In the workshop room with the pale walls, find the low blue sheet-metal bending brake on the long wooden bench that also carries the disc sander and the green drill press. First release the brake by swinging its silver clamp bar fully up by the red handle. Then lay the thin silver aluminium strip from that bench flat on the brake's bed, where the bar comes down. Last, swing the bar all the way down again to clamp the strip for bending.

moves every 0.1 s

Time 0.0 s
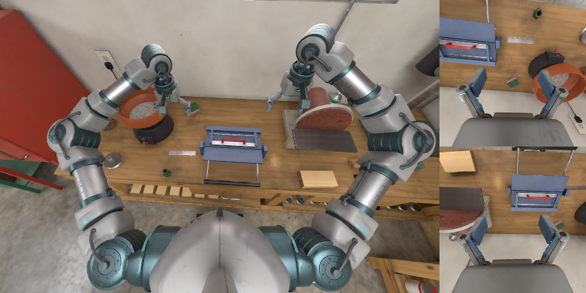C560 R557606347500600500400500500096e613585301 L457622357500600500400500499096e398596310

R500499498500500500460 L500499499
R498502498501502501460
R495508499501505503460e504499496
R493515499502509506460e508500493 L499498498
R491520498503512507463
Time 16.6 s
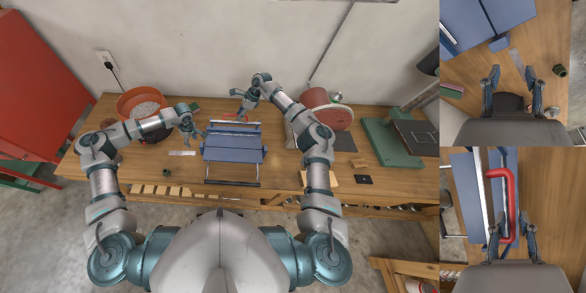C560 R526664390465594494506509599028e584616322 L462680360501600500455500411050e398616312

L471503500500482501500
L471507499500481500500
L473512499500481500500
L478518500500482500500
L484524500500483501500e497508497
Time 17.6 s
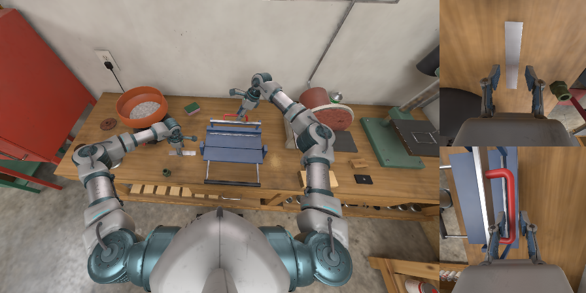C560 R527664390465594494506509599028e584616322 L446707361500600499499499400050e392627306

L501516498
L501507498
hold
hold
L500499499500500500460
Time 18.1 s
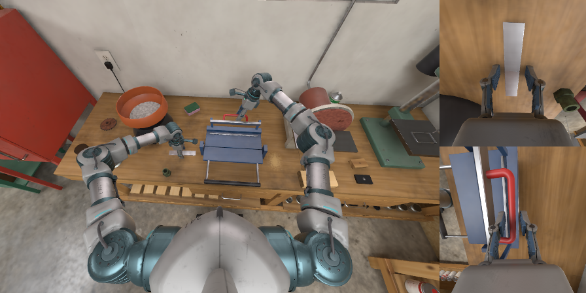C560 R527664390465594494506509599028e584616322 L446711361500600500498500400050e393630306

L500499499500500500490
L500499499500500500490
L501500499500500500460
L501500499500500500490
L501500499500500500490
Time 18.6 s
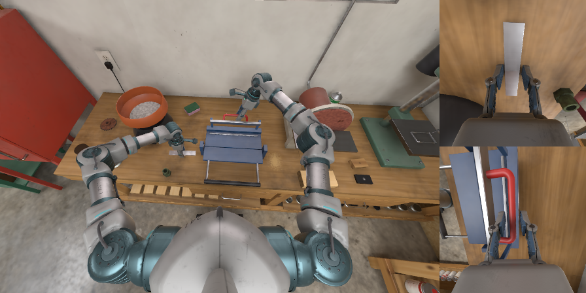C560 R526664390465594494506509599028e584616322 L446711361500600500498500400032e393630306

L500500499500500500490
L500500499500500500490
L500501499500500500490
L500501499500500500490
L500501499500500500490
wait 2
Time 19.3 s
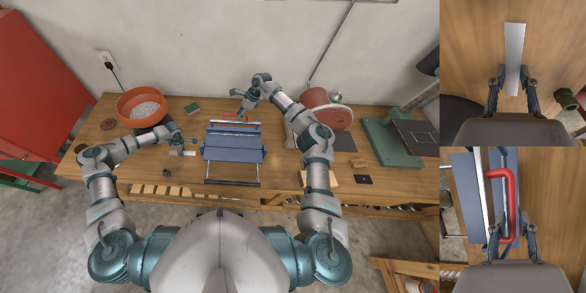C560 R526664390465594494506509599028e583616322 L446711361500600500499500400029e393630307

L502493499500503500500
L505485498500506500500
L509478499500511500500
L511475498500515500500
L510469498500517500500
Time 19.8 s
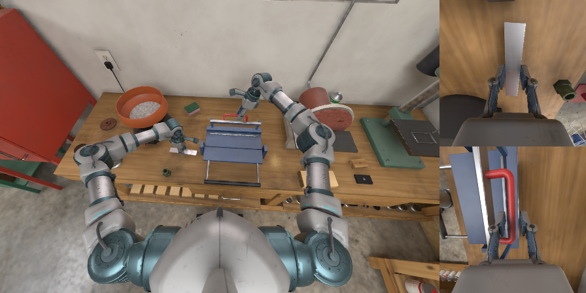C560 R527664390465594494506509599028e584616322 L449704361500600500483500401029e393626307

L506465498500517500500
L504463499500517500500
L506464499499518500500
L514468498499518501500e510484508
L523474497500518501500
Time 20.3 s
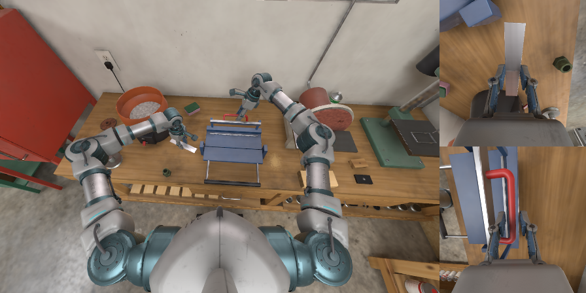C560 R527665390465594494506509599028e584617322 L453686360500600500452500412029e393618308

L531484496500518500500
L535494495500518500500
L536497496500517500500
L536498496500517500500
L536499495500518500500
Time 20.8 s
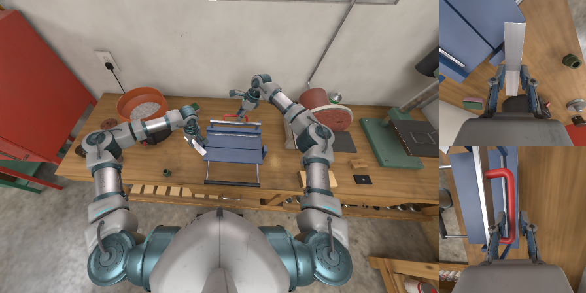C560 R526665390465594494506509599028e584617322 L470683359500600499426499433029e404618315

L536499495500518499500
L536499496500518499500
L537499496501517500500
L537499496501517500500
L536499496500518500500
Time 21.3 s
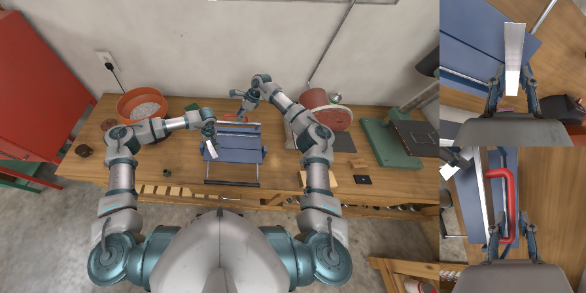C560 R526665390465594494506509599028e584617322 L490684357499600500408499461029e419619321

L536499496500518499500
L536499496501518499500
L534499495501517499500
L532500496500516500500
L528502498500514500500
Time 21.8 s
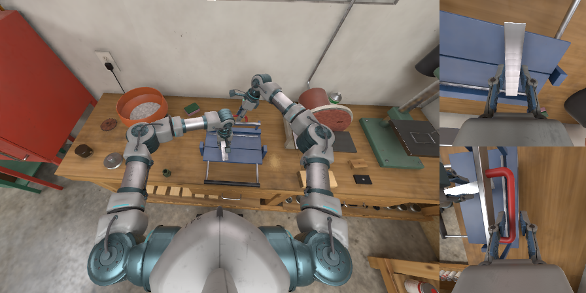C560 R526665390465594494506509599028e583617322 L509684356500600499400500492029e436620324

L522504501501512499500
L513506504501508499500
L506507505500505500500
L501504503
L499500500
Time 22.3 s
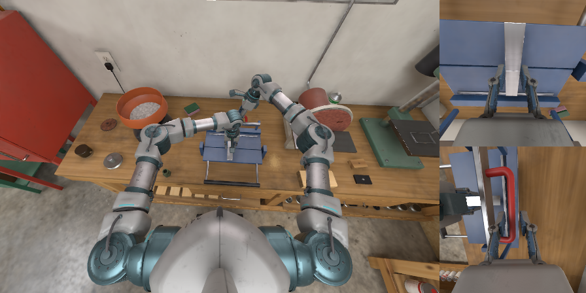C560 R526665390465594494506509599028e583617322 L516688358499600499400499506029e444622324

L498498499501500499500
hold
hold
L499502497
L499505497
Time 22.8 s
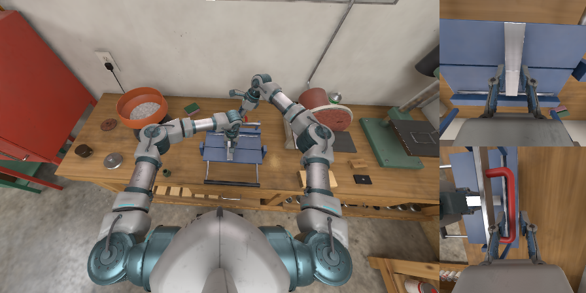C560 R526665390465594494506509599028e583617322 L515688358500600500400500506029e443622324

L499507498
L500506499
L499505499
L499503500
L498502501
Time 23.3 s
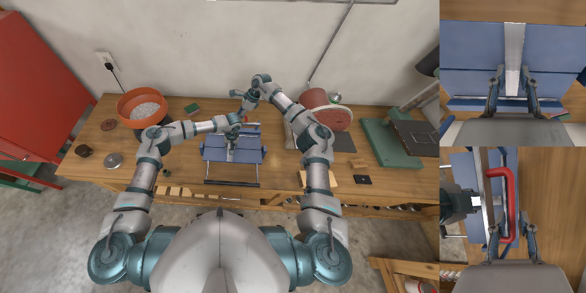C560 R526665390465594494506509599028e583617322 L516692358500600500400500506029e444624324

L499501501
hold
hold
hold
L499499499
hold
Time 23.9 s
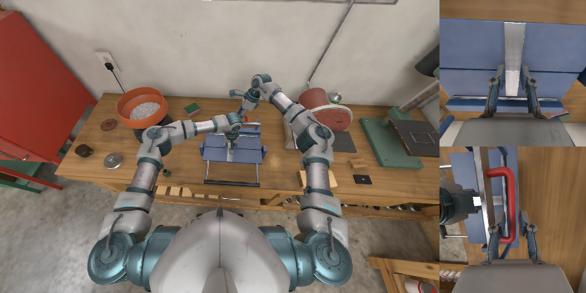C560 R526665390465594494506509599028e583617322 L516692359500600500400500506029e444624324

hold
hold
L499498499
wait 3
R499498498500500499472 L499498498500500500516
hold
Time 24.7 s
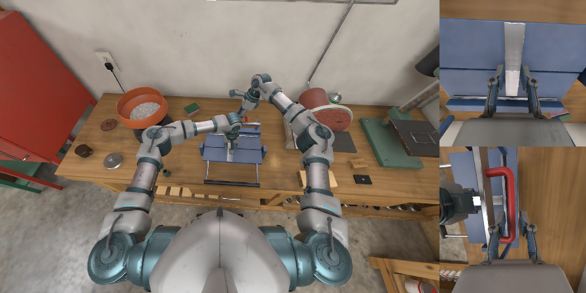C560 R526665390466594494506509599025e583617322 L516692358500600500400500506038e444624324

R498498498500500500500
hold
hold
hold
R499498499 L498497499
R498498495 L497489495
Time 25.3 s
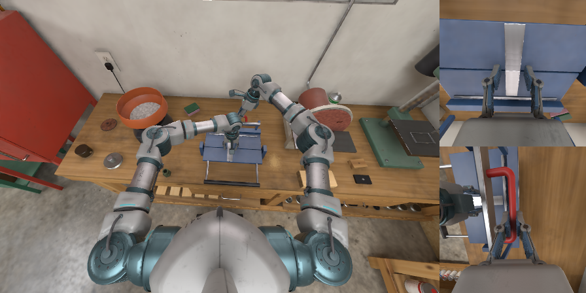C560 R526665390466594494506509599011e583617322 L515691358500600500400500506046e444624324

R498497490502500500500 L494480490
R498498483505499500500 L486472485
R497499476509499499500 L477468480
R496502468513499499500 L465471478
R496505465515499499500 L457477479
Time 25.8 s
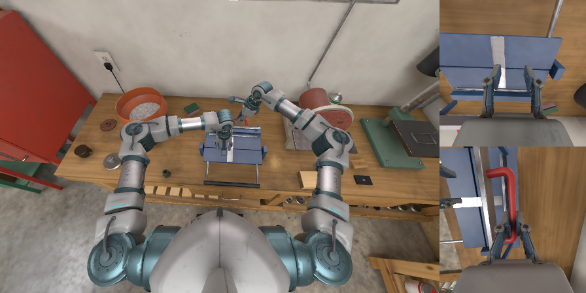C560 R526665382466593512507490599011e596617316 L504679349500600500400500506046e430617322

R496510466515499498500 L453482481
R496513468515498498500 L452485484
R497517470515498498500 L454486486
R497520471515499498500 L457487487
R497524474515499498500 L463488488
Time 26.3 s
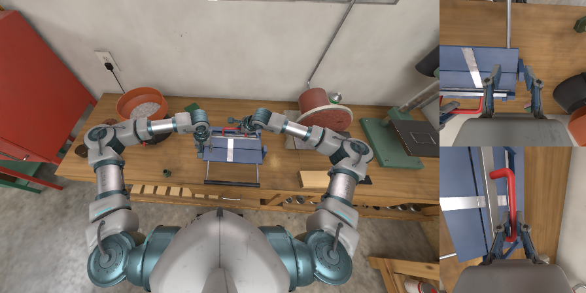C560 R525671372469585542507458591011e610620309 L481671343501600500400501506046e407613316

R497526477515499498500 L469490490
R498528480515498499500 L477492493
R498528483514498499500 L484495496
R498525487510499498500 L492497498
R499520491506499498500
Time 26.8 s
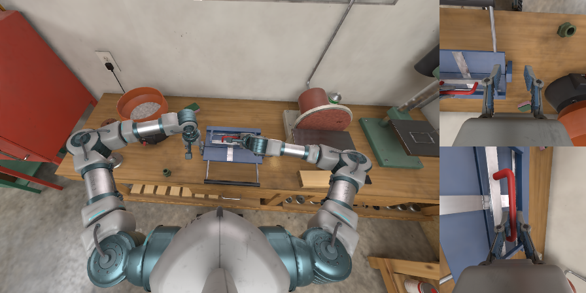C560 R525681367470571564505434575011e615630304 L472669342500600500400500506046e397612312

R499515493503499499500 L499499500
R499512494501499499500
R499511495500500499500
R499510495500500499500
R499509496
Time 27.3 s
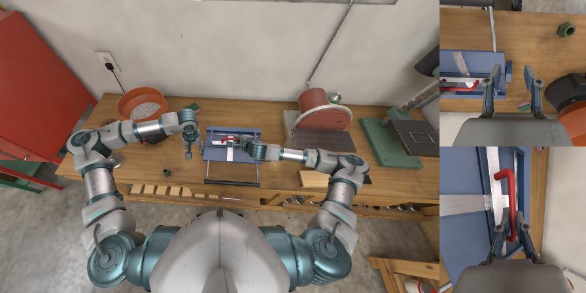C560 R525683366469567568505430571011e616634303 L472669342500600500400500506046e397612312

R499509496499500499500
R499509496e498501502
R499509496
R499510496
hold
R499511495
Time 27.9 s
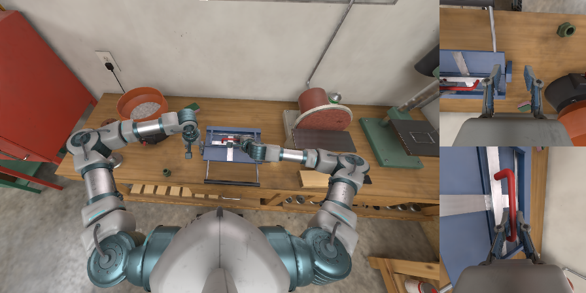C560 R525683366469566568505429571011e616633303 L472668342500600500400500506046e398612313

R499512495
R499513495
hold
R499510496
R499506497
R499502497
R499499497
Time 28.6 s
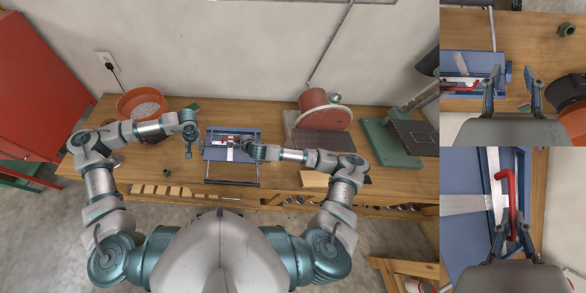C560 R525683366470567568505430571011e616633303 L472669342500600500400500506046e398612312

hold
R499499497500499499500
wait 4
L500499498
hold
hold
R499498497500499500521
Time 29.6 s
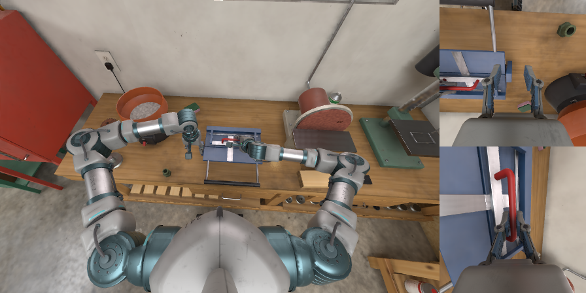C560 R525683365470568567505431572011e616633302 L472669341500600500400500506046e398612312

R501495494
R502491490
R505486487500500499500
R506482484
R507475483
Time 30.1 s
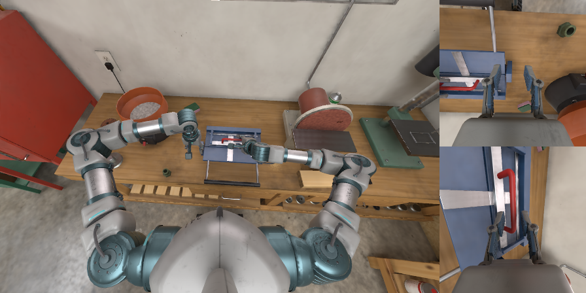C560 R527678360470568567504431572032e619630300 L472669341500600500400500506046e398612312

R507469483e510482494
R505466486e508480496
R503467490e505482498
R502471493
R501476495
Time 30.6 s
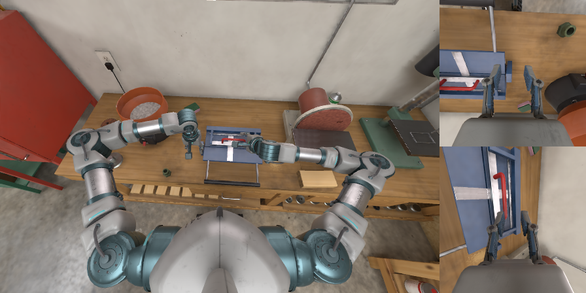C560 R530662354470568567504431572032e623621298 L472669341500600500400500506046e398612312

R501481497
R500485497
hold
hold
R500498499
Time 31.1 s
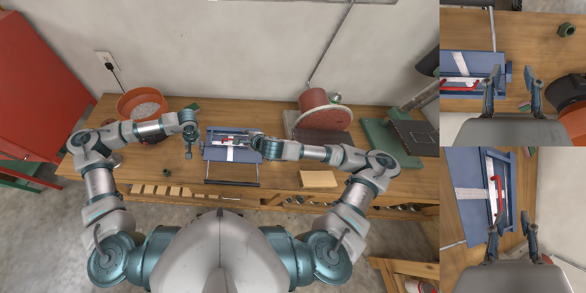C560 R530656353470568567504431572032e624619298 L472669341500600500400500506046e398612312

R500498499
hold
hold
hold
hold
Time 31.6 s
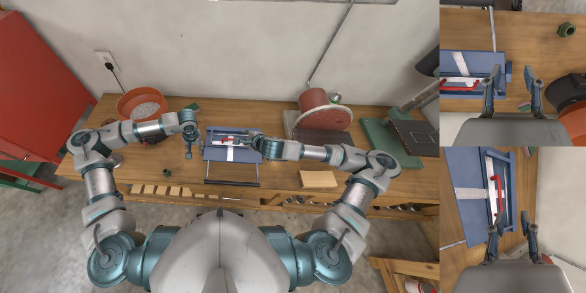C560 R530656353470568567504431572032e624619297 L472669341500600500400500506046e398612312

hold
hold
hold
hold
hold
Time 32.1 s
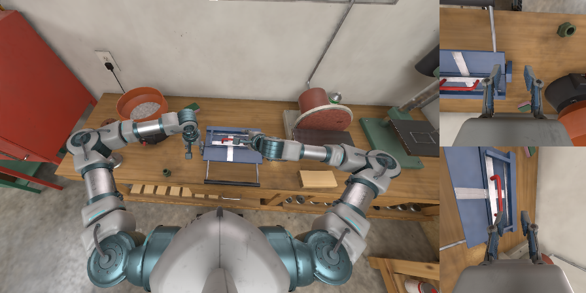C560 R530656353470568567504431572032e624619297 L472669341500600500400500506046e398612312

done
